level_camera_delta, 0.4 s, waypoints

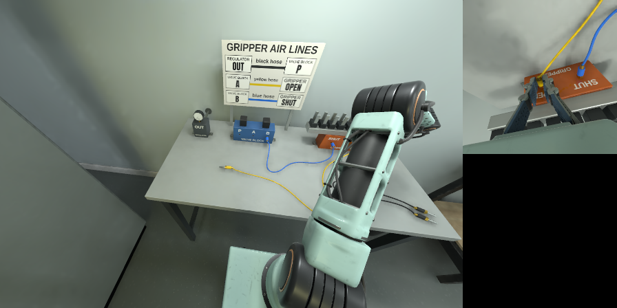R 620 541 542, 5 88 47, -99 -1 14, 15. Base. Camera 607, 0 74 67, 100 0 0

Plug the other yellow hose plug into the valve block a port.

R499490493500500500512 B500500500
